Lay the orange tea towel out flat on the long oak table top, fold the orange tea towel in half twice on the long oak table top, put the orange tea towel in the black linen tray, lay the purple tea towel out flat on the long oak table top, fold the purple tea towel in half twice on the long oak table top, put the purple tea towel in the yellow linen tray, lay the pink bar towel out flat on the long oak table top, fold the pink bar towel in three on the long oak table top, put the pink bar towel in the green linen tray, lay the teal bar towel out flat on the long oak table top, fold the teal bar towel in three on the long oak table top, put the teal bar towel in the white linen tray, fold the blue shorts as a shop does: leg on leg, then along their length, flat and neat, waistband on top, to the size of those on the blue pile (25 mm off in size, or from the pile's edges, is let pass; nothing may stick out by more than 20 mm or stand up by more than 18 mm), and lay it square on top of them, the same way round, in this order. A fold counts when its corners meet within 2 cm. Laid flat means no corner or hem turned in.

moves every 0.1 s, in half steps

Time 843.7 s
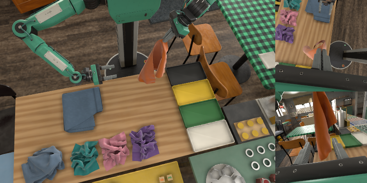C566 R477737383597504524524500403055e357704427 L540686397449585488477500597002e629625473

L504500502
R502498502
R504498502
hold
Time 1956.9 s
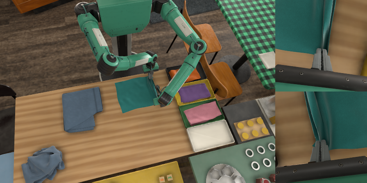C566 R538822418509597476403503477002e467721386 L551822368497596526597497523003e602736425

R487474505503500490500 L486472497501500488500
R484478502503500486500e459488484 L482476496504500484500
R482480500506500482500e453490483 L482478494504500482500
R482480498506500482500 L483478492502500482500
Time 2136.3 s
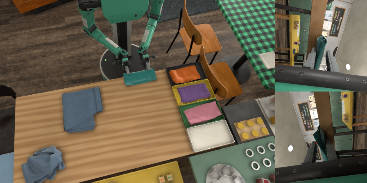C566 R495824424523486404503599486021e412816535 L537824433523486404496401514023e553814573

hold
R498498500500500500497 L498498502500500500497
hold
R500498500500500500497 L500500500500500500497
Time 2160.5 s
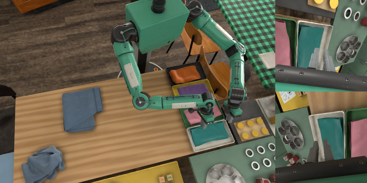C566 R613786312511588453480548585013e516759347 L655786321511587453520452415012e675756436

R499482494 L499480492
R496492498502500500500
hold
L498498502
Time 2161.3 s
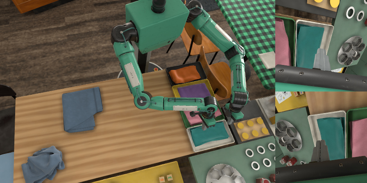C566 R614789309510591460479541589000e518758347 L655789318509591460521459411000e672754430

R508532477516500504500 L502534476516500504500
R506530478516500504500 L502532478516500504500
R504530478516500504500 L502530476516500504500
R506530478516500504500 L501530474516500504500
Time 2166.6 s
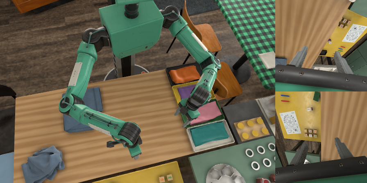C566 R499743272508598481463521590069e425726327 L564754313473591467541480411070e624749402

B489435489
B489431489
B489430488
B489428488
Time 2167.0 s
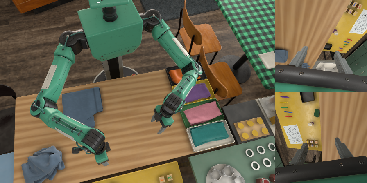C566 R463742265507598481466521592069e392726323 L529754304472591468537480409070e593749391

B488427488
B488427488
B488427488
B489428488
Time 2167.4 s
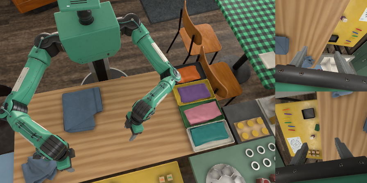C566 R425742259507598480469521593069e356726320 L492754296471591469534480408070e559749381

B489430488
B489432488
B489434489
B490437490
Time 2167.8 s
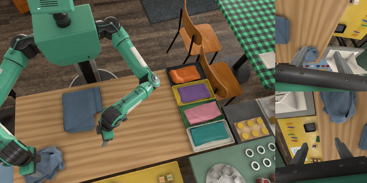C566 R389743255506598480472521594069e321726318 L458754289470591470531480407070e527749372

B491442491
B491446491
B492451492
B493456492
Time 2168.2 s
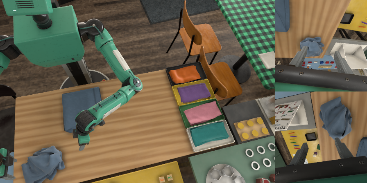C566 R361743253506598480475521595069e295726317 L431754285469591471529480406070e502749366

B494462493
B495468495
B496474496
B497480497
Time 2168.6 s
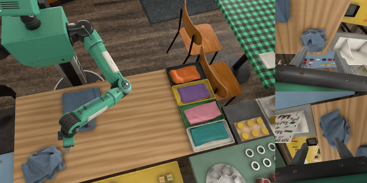C566 R345743252506598480476521595069e278726317 L415754283469591472527480406070e486749362

B498487498
hold
hold
hold
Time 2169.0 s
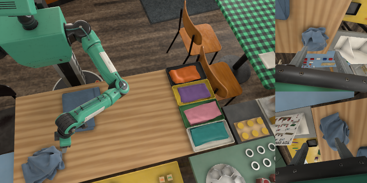C566 R343743251505598480477521595069e274726317 L413754282469591472527480406070e482749361

hold
hold
R499522512504514498493e500502500
R500544520508530499500e494506503
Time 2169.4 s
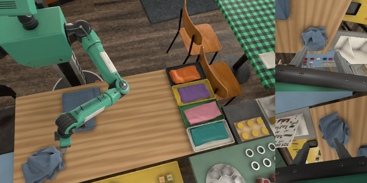C566 R343746253504598482483519597062e274726317 L413754282469591472527480406070e482748361

R502556520508536499493e496512502
R502554518508536499500
R500554520510534499494 L502498502
R498552520510534499500
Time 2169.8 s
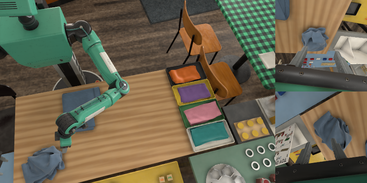C566 R343758256501599488510512599050e272730318 L413754282469591472527480406070e482749361

R498554520510536499500
R500552522510536499500
R502552522510534497500
R502554520508534497500
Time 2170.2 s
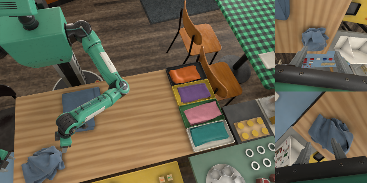C566 R343770260500600495535505593050e272737319 L413754282469591472527480406070e482749361

R502554520508534499500
R504548522508532499500
R502530516506520499500
hold
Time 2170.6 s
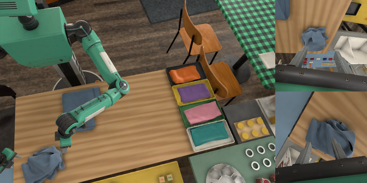C566 R343779264501600500552500585050e271743320 L413754282469591472527480406070e482749361

hold
hold
R503522506500502500500
R505548513500504500500
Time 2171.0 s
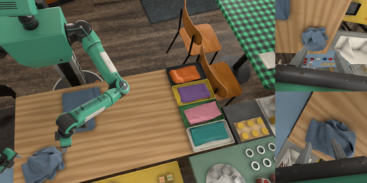C566 R344782264501600500553500585050e271744321 L413754283469591472527480406070e482749361

R507562515e501524506
R505558513500504500500
R503556512
R505558513500504500500
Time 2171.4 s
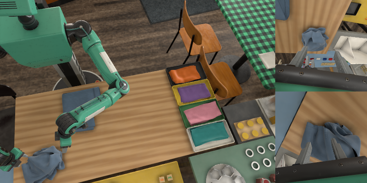C566 R344795266500600500555499583050e271750323 L413754282469591472527480406070e482749361

R507558515
R507554515498502500500
R505532511498502500500
R501510506
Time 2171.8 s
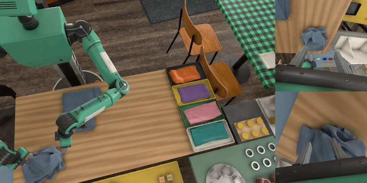C566 R346805268501600500557500582050e271755324 L413754282469591472527480406070e482749361

hold
hold
R500510502
R500524502
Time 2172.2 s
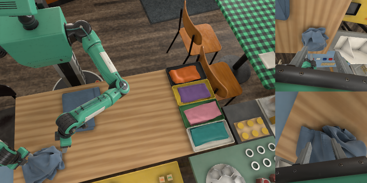C566 R345807269501600500557500582050e270755325 L413754282469591472527480406070e482749361

R500530502
R500530502
R500530504
R500530502
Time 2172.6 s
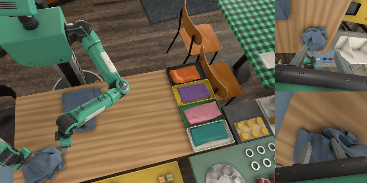C566 R345814269501600500557500582050e271758326 L413754282469591472527480406070e482749361

R500528500
R500526502
R502516502
hold
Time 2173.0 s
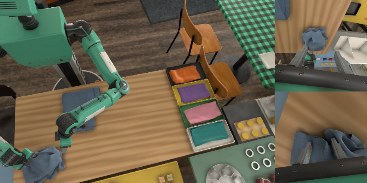C566 R345819268501600500557500582050e272761326 L413754282469591472527480406070e482749361

hold
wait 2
R500498502500500500497
R500498502500500500496
R500498502500500500497
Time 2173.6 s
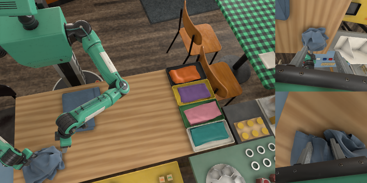C566 R345818268501600500557500582046e272761326 L413754282469591472527480406070e482749361

hold
R500498502500500500497
hold
R500498502500500500497
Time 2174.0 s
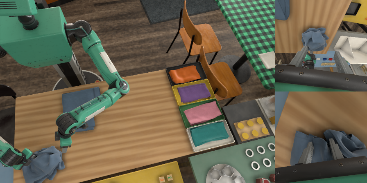C566 R345819268501600500557500582041e272761326 L413754282469591472527480406070e482749361

hold
R502496502500500500497
hold
R500498502500500500497
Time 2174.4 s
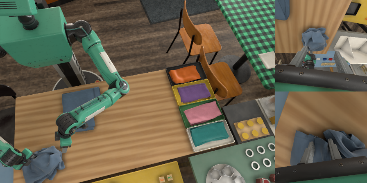C566 R345818268501600500557500582035e272760326 L413754282469591472527480406070e482749361

R500498502
R500498502500500500497
hold
R502498502500500500497
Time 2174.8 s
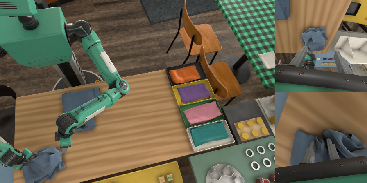C566 R345818268501600500557499582029e272761326 L413754282469591472527480406070e482749361

hold
R500498504498500500497
hold
R500498502500500500497
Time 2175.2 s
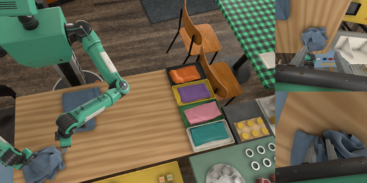C566 R345819269501600500557500582023e271761327 L413754282469591472527480406070e482749361

hold
R500496502500500502497
R500496502
R502498502500500500497
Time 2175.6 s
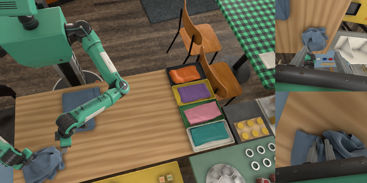C566 R345818268500600500557500582018e272760326 L413754282469591472527480406070e482749361

hold
R500498502500500500497
hold
R500498502500500500497
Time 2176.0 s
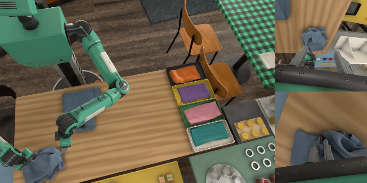C566 R345818268500600500557500582012e272761326 L413754282469591472527480406070e482749361

hold
R500498502500500500497
hold
hold
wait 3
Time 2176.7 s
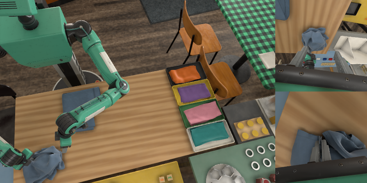C566 R345819268500600500557500582004e272761326 L413754282469591472527480406070e482749361

R502498502498500500497
hold
R500498502500500500500
hold
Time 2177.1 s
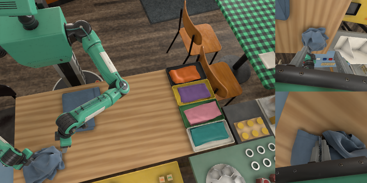C566 R345819268500600500557500582003e272761326 L413754282469591472527480406070e482749361

hold
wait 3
R502468502e503482492 L514504519499500506500
R504438502 L531510535499502512500
R506422503 L540512542498502516500
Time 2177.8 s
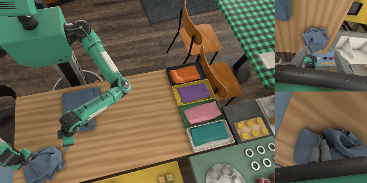C566 R346812268501600500557500582003e271757325 L416755286465589472527481406070e486751365

R506426503 L538510540498502516500
R504426500 L534510538498504516500
R502426500 L535512536498504516500
R500424500 L536512538499502514500
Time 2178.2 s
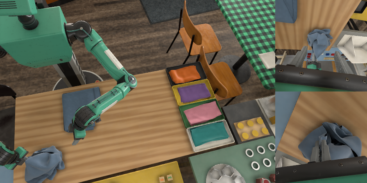C566 R347797268500600500557500582003e271752323 L424758293454584471528483405070e495758376

R502422500 L536512540499502514500
R506424503494500499500 L535516536499502514500
R512424503488500497500e501468490 L533524531500502516500
R512422503486500497500 L531526527501504514500
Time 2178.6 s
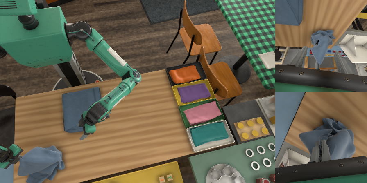C566 R348781268501600495557503582003e271745321 L432762301445578471528485405070e501764388

R512422503488500497500 L529526527501504514500
R512426503488500497500 L529526527501502514500
R512426503486500497500 L531528529501502514500
R512424503486500497500 L531528529501504514500
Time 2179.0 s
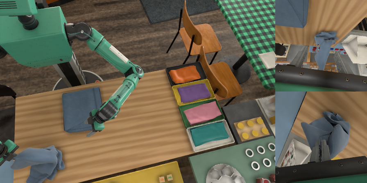C566 R351765268504599486557510582003e271739320 L438768306436572473528488405070e505769399

R512424503486500497500e501454492 L531526529501502514500
R512424503486500497500e495442493 L531526529501502514500
R510428503486500497500e501450494 L529524527501502514500
R508454503492500497500 L519514516501502508500
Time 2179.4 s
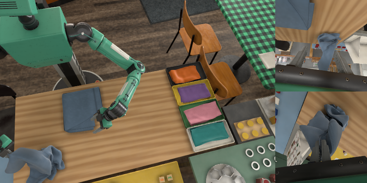C566 R353749269506597476557517580003e271729318 L445774312428565474527492404070e508773409

hold
R498498500
L498498502500500500500
hold
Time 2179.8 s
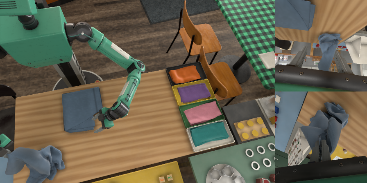C566 R354747268506597475557517580003e271728318 L446775312427564475526492404070e508773410

R500496504498500500500
hold
hold
hold
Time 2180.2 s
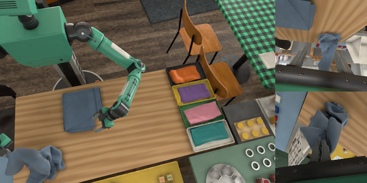C566 R354747268506597475557517580003e271728318 L446775313427564475527492404070e508773410

R498496502 L498496502
R498488504e502492498 L498488502e499492494
R500478504e502480498 L498478502e498482496
R500468502e504470498 L500470502e498470496
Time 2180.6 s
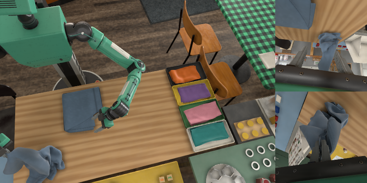C566 R354745268506597475557517580003e271726318 L446773312427564475527492404070e508771410

R500460502e504464498 L500462502e496464496
R498452502e504458498 L500454502e496458496
R498446504e504454498 L498446502e499454494
R498446504e504454498 L498446502e499454494
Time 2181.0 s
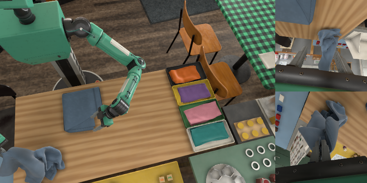C566 R354735268506597475557517580003e271717318 L446763312427564475527492404070e508762410

R500450502e504454498 L500450504e499456494
R500454502e504456498 L500454502e498458496
R500454502e504458498 L500456502e498460496
R498456502e504462498 L498460502e496462496
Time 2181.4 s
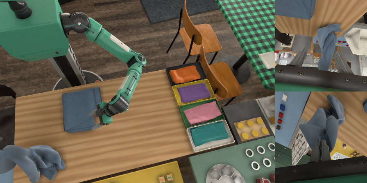C566 R354725268506597475557517580003e271707318 L446753312427564475527492404070e509753410

R498456504e504460498 L498458502e496460496
R498454504e502458498 L498454502e498458496
R498456502e504458498 L500456504e498460496
R498458502e504462498 L500460504e498462496
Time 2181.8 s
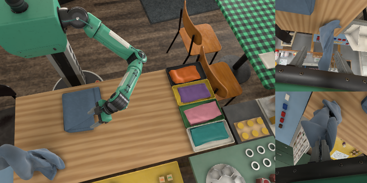C566 R354716268506597475557517580003e271698318 L446744312427564475527492404070e509744410

R500458504e504462498 L500460502e496462496
R500456504e504460498 L498456502e496460496
R500454502e504458498 L498454502e496458496
R498452502e504456498 L498454504e498456496
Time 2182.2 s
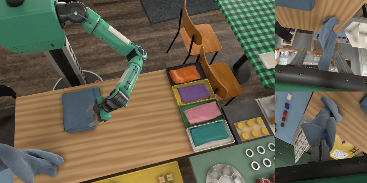C566 R354708268506597475557517580003e272689318 L446735312427564475527492404070e508735410

R498452504e504456498 L498454504e498458496
R498452504e504458498 L500456502e499458494
R500456504e504460498 L500458502e496460496
R500458502e504458498 L500458502e496460496
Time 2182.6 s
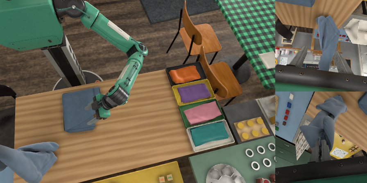C566 R354698268506597475557517580003e271680318 L446726312427564475527492404070e509726410

R498456502e504458498 L498456502e496458496
R498452504e504456498 L498454504e499456494
R498456504e504458498 L498458504e498460496
R498456504e504460498 L500458502e497462494
